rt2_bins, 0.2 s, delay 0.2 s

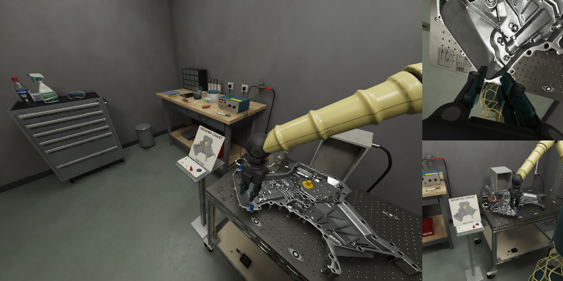R 546 -117 124, 0 0 -100, -66 -76 0, 33. Base. Camera 139 7 617, 85 8 -52, 9 -100 0

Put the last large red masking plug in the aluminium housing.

0 151 156 129 128 128 128 181 128 128 128
